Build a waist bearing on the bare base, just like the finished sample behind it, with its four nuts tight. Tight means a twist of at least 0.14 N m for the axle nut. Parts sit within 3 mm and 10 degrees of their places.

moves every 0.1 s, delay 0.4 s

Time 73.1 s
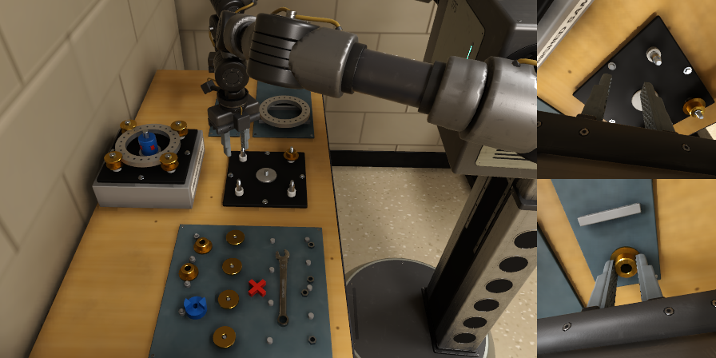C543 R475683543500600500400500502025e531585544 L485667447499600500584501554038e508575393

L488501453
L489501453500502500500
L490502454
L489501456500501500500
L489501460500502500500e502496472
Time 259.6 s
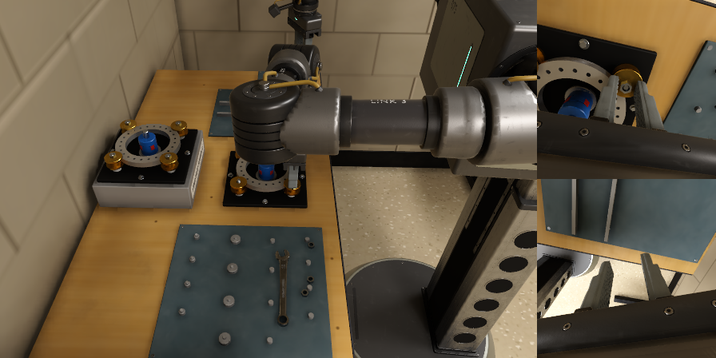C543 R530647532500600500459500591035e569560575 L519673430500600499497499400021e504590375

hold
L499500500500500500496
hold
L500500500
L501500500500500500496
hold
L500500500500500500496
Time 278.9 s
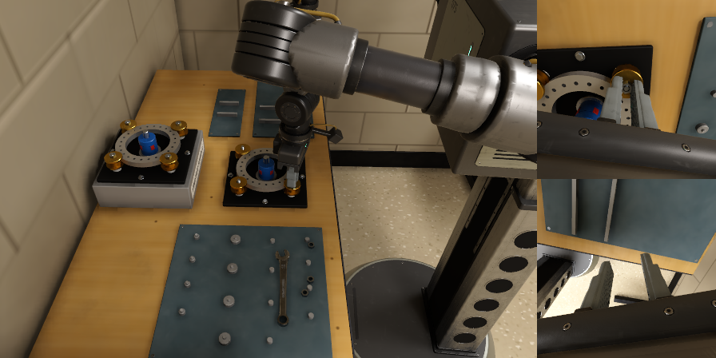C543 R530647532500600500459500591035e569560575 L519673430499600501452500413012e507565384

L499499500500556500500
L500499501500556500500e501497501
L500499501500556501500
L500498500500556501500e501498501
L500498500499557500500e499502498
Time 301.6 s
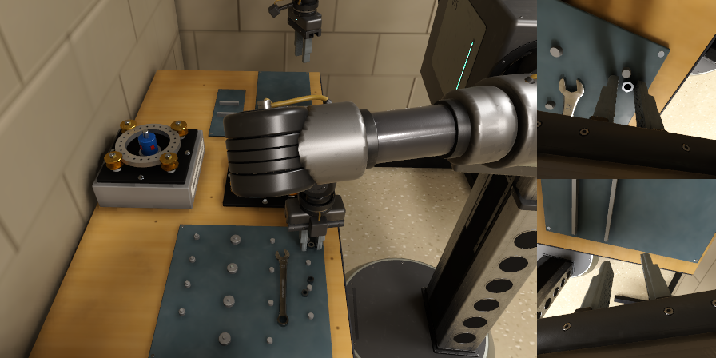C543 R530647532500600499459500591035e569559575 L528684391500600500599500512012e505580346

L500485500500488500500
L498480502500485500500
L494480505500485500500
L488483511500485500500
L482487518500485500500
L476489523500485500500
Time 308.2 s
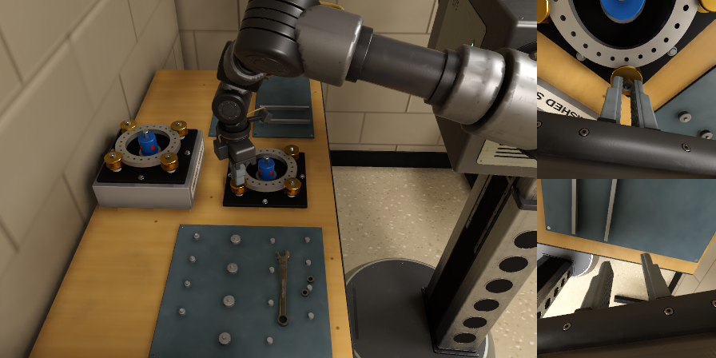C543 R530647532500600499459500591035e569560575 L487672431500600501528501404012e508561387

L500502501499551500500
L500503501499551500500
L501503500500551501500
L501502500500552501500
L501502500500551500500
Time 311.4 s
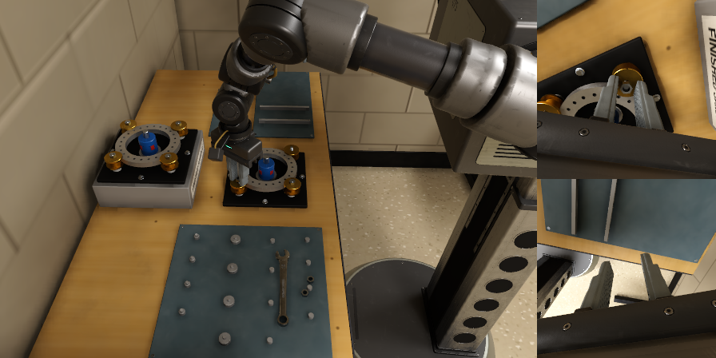C543 R530647532500600499459500591035e569560575 L488673432500600501412499547021e508563387

L500500501500446500500
L500500500500446500500
L500500500500446500500e499510498
Re501501500 L501500500500446499500
L501501500500445499500e499511497
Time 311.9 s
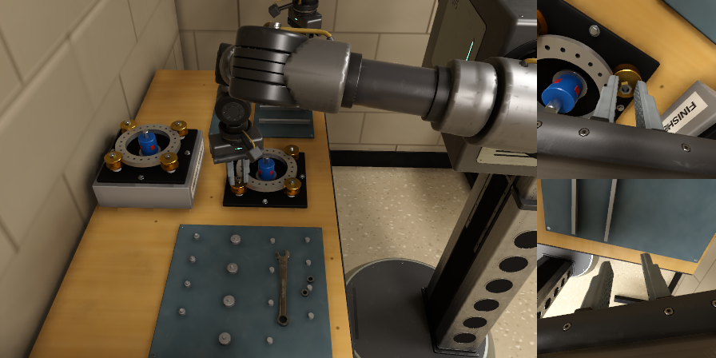C543 R530647532500600499459500591035e569559575 L488673431499600501412500453021e505574379

L500502499500445500500
L499498501500446500500e500501500
L501500500500446500500e500499502
Re500501500 L500500500500446500500e500498502
L500501500500446500500e500499501
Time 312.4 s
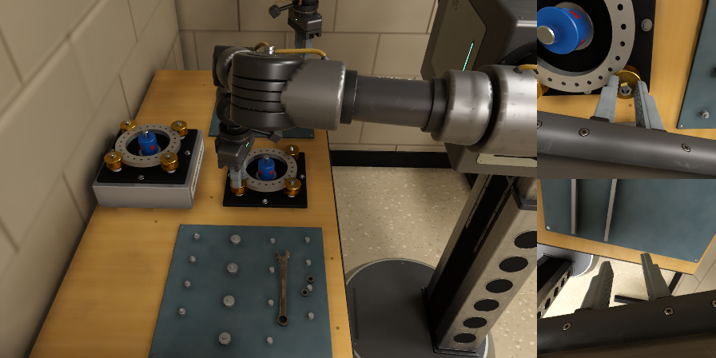C543 R530647532500600499459500591035e569560575 L488673431500600500490500401021e504580377

L500499500500446500500e500500500
L500498500500446500500e500498500
Re500499500 L501500500501446500500e500501500
L501501500501445499500e500503500
Re499497500 L499498500500445499500e500497501
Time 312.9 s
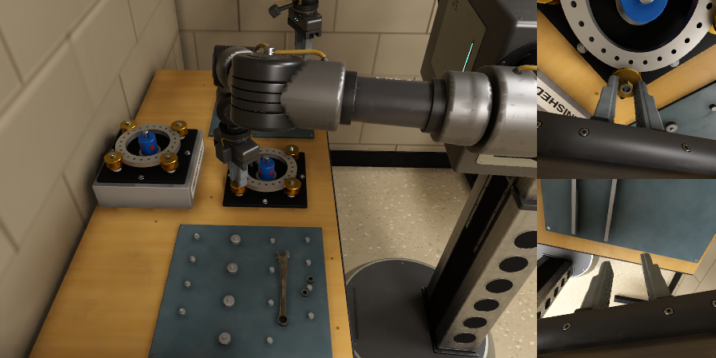C543 R530647532500600499459501591035e569560575 L488673431499600500577501436021e504579378

L500502499500445500500e500501501
Re502504500 L501501500500446500500e500500500
L500498501500446500500
L501501499500446500500e500501500
L500499500501446500500
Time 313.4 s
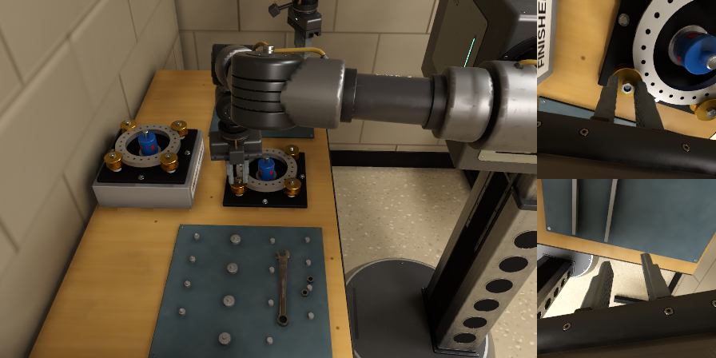C543 R530647532500600500459500591035e568559575 L488673431500600500596500528021e505580378

L500500499500463500500
L500500499500484499500
hold
L500500500500500500500
hold
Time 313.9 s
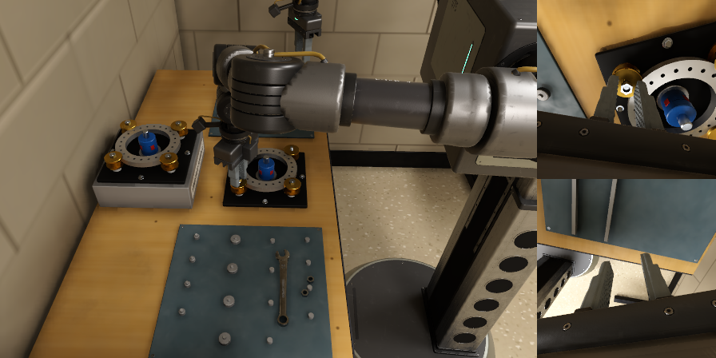C543 R530647532500600499459500591035e569560575 L488673431499600500538500592021e504581377

L501500500500500500479
Le500496500
Re500499500
hold
hold
hold
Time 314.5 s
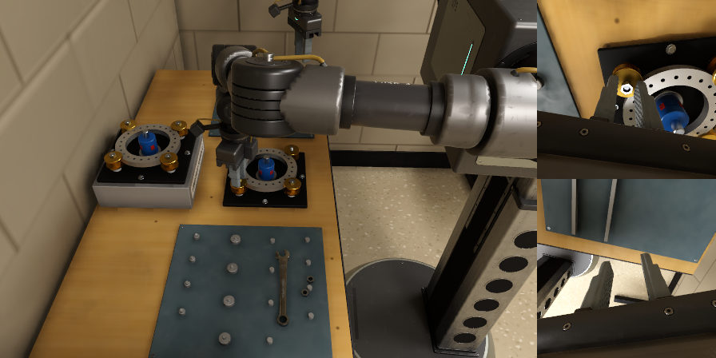C543 R530647532500600499459500591035e569560575 L488673431500600500536500593013e504581377

hold
L500500500500523500500
L500500500500545501500
L500500500500555501500
L500499500500556500500
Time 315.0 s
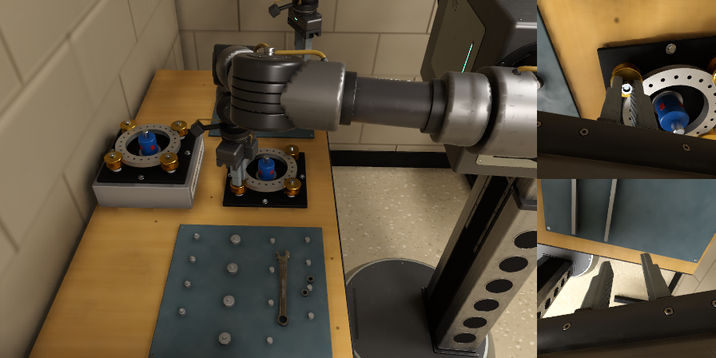C543 R530647532500600499459500591035e569560575 L488673431500600500536500593012e504580378

L500499500500556500500
L500499500499556500500e502484507
L500499500499556501500
L500499500500556501500
L500499500500556500500e503485508
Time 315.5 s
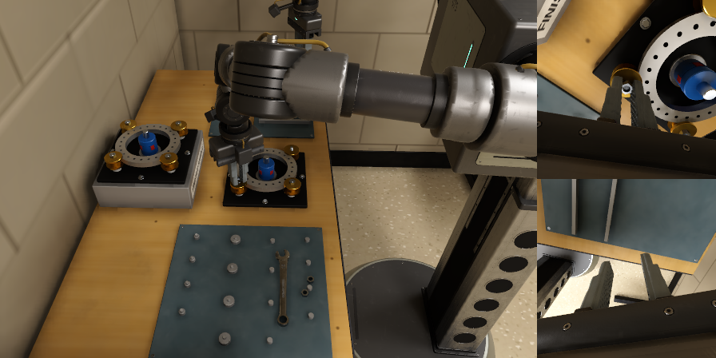C543 R530647532500600500459500591035e569560575 L488673431500600501596500529012e505575379

L500499500500556500500e502490506
L500499500500557501500
L500499500500556501500e501498501
L500499500500556500500e500501499
L500499500500555500500e500500500
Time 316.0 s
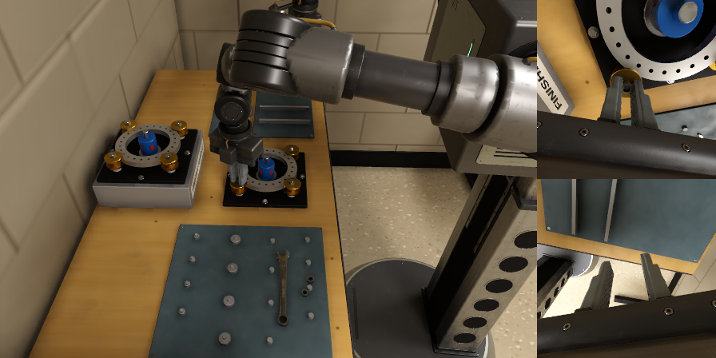C543 R530647532500600499459500591035e569559575 L488673431500600500576500434012e506568383

L500499500500556501500e500499500
L500499500500556501500e500501499
L500499499500556500500e500500499
L500499499500556500500e500500499
L500499499500556501500e500498501
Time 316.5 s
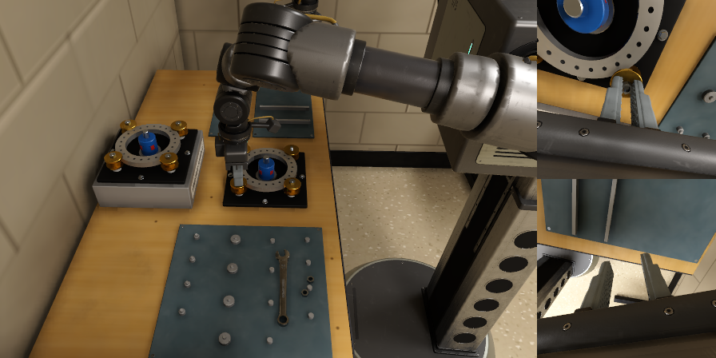C543 R530647532500600499459500591035e569559575 L488673431500600500485500401012e506567384

L500499499500556501500e500499500
L500499499500556500500e499501499
L500499499499556500500e500501500
L500499499500556500500e500499500
L500499499500556501500e500499500
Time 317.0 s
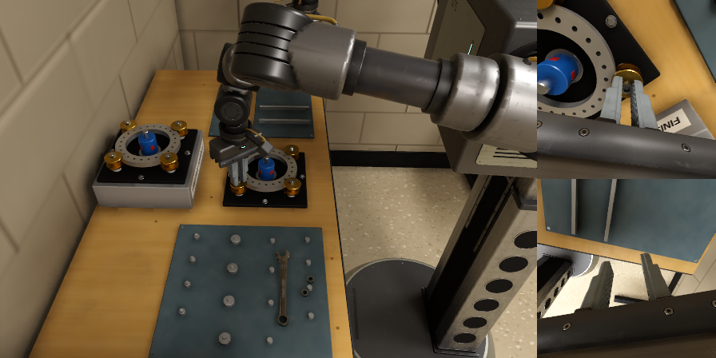C543 R530647532500600499459500591035e569559575 L488673432500600501408500460012e506567384

L500499499500556501500e501497501
L500499499500552500500e500500500
L500499499499534500500
hold
hold
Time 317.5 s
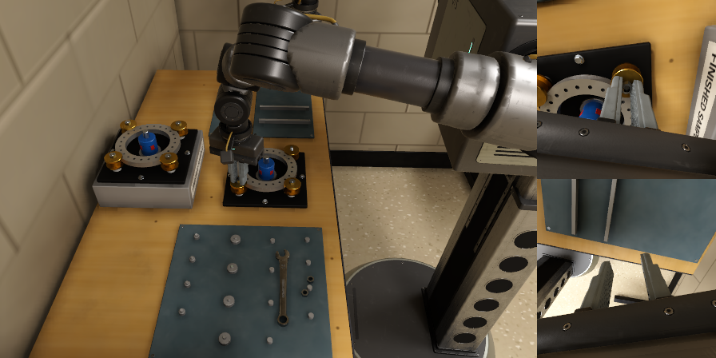C543 R530647532500600499459500591035e569559575 L488673431500600501417499556012e506567383

L499498499500500500500
hold
hold
L499498499500500501515
L499499499500500501509
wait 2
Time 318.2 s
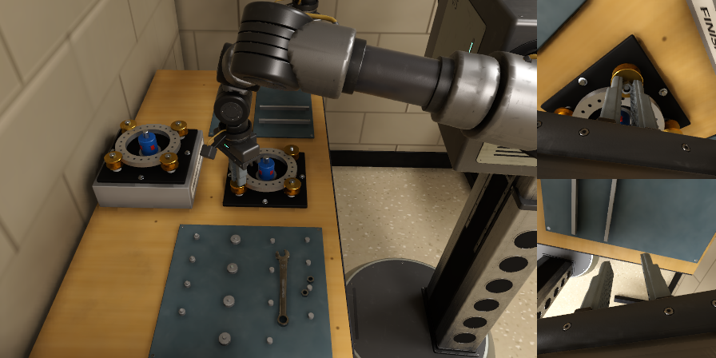C543 R530647532500600499459500591035e569559575 L488673431500600500438500578012e506567384

L501499500
hold
L501500500500488500500
L500500500500466500500
L500500500500450500500
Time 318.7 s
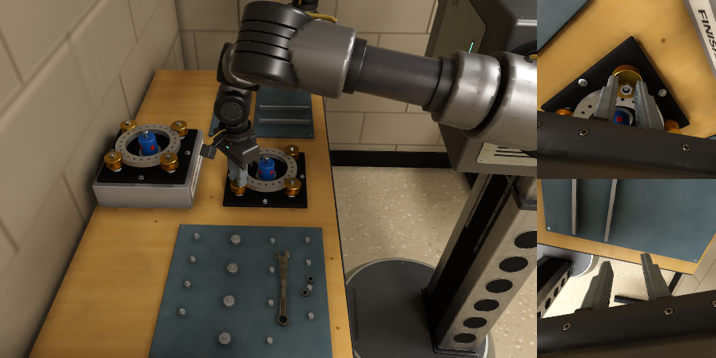C543 R530647532500600500459500591035e569559575 L488673431499600500438499578021e506567384

L500500500500445500500
L501501500501444499500
L500500500501443500500
L500500500500444500500
L500500500500445500500
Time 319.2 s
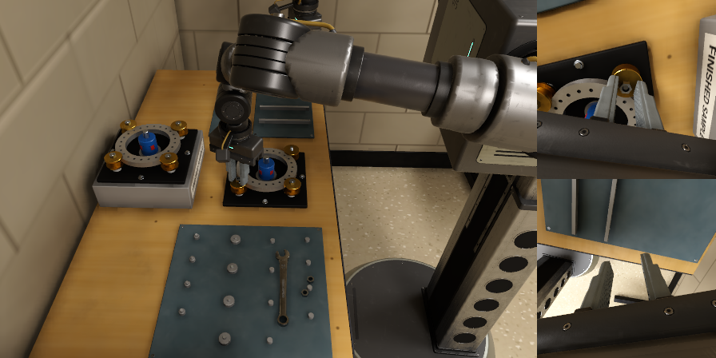C543 R530647532500600499459500591035e569559575 L488673431499600500404500529021e505571381

L500500500500444500500
L500500499500444500500e500506498
Re501502500 L501500499500444500500e500500500
L500500500500444500500e500498501
L501501500500445500500e500502500
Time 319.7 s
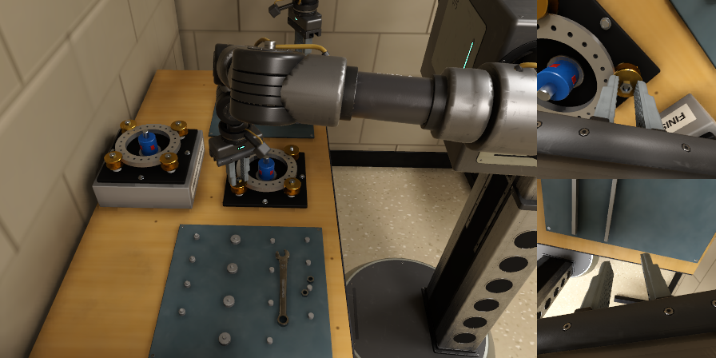C543 R530647532500600499459500591035e569559575 L488673431499600500425500434021e504579378

L500498501500444500500e500499500
Re499497500 L500500500500444500500e500498501
L500500500501444500500e500500500
Re498496500 L500499500501444500500e500499500
L501502499500444499500e500503500
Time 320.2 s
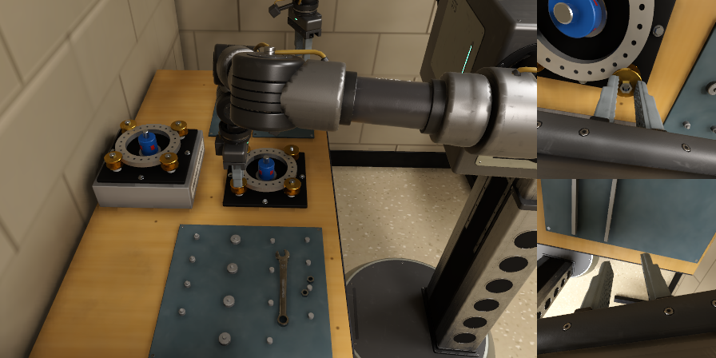C543 R530647532500600499459500591035e569561575 L488673431499600500515500401021e504580378

L500501500500444499500e500500501
L500498501500444500500
L500499500500444500500e500499500
Re500501500 L501501499500444500500e500499500
L500499500500444500500e500497500
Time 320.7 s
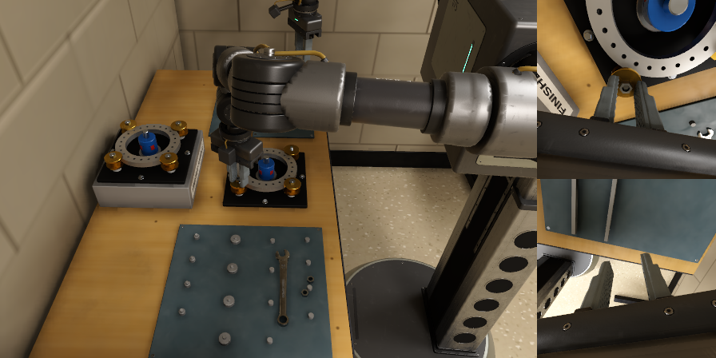C543 R530647532500600499459500591035e569560575 L488673431500600500592500460021e504580378

Re499496500 L500499501501443500500e500499500
L501502500500443499500e500502499
Re499497500 L499499500500444500500
L501501499500456500500
L500498500501477500500
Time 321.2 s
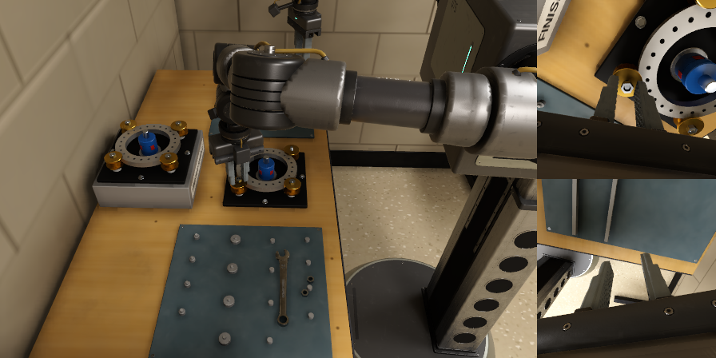C543 R530647532500600499459501591035e569560575 L488673431500600500583500556021e505580378

hold
L500499500500500500500
hold
L500500500500501500479
hold
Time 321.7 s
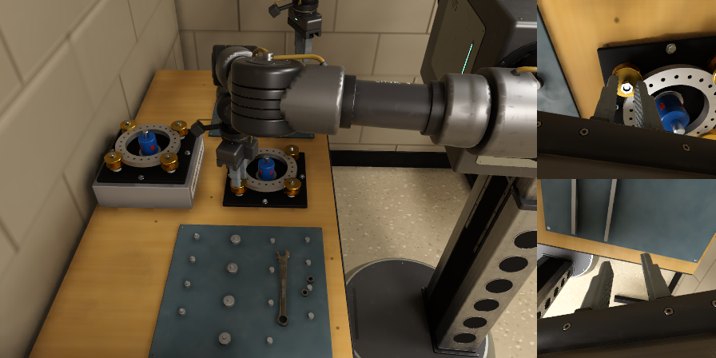C543 R530647532500600500459500591035e569560575 L488673431500600501535499593021e504581377

L500500500500500500500
hold
hold
hold
hold
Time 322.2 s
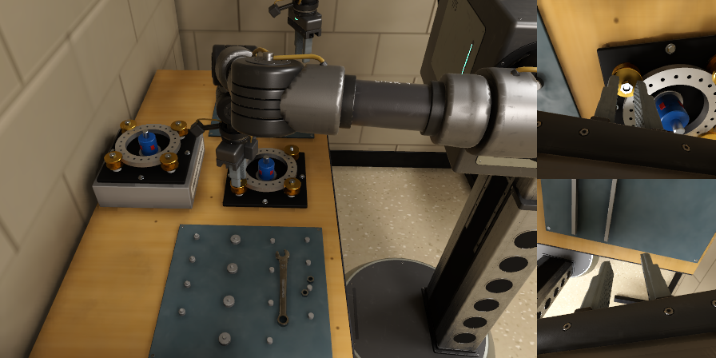C543 R530647532500600499459500591035e569560575 L488673431500600501536500593013e504581377

hold
L500500500500522500500
L500500500500545500500
L500500500500555501500
L500499500500556501500
L500499500500556500500e502484506
L500499500499555500500
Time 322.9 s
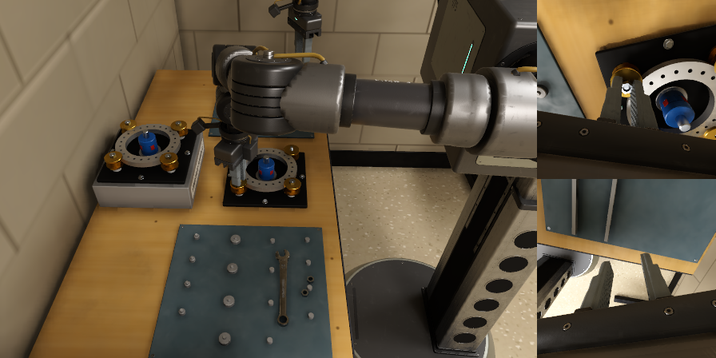C543 R530647532500600500459500591035e569560575 L488673431500600500563500578012e504580378

L500499500499556501500
L500499500500556501500e502484507
L500499500500557500500
L500499500500556500500
L500499500500556500500e502493503
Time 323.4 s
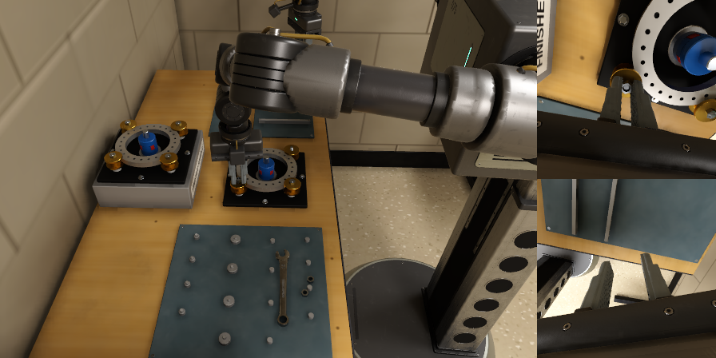C543 R530647532500600499459500591035e569560575 L488673431500600500599500490012e505573381

L500499500500556501500e501498501
L500499500500556501500
L500499500500556500500e500499500
L500499499500556500500e500500500
L500499499500556500500e499500499
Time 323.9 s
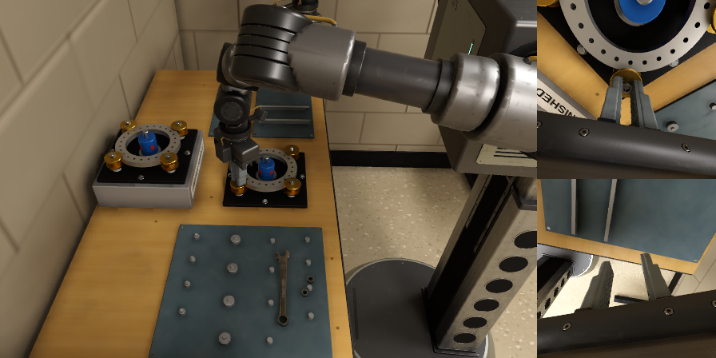C543 R530647532500600499459500591035e569560575 L488673431500600500544500410012e506568383

L500499499500556501500e499501498
L500499499500556501500e500500499
L500499499500556500500e501500500
L500499499499556500500e500499500
L500499499500555500500e500498501
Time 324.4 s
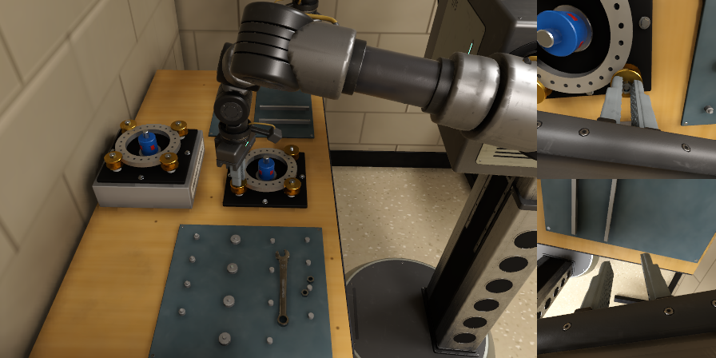C543 R530647532500600499459500591035e569559575 L488673431500600500447500415012e506567383

L500498499500556500500e500499500
L500498499500556501500e500501499
L500498499500556501500e500499500
L500498499500556501500e500499501
L500498499499552500500
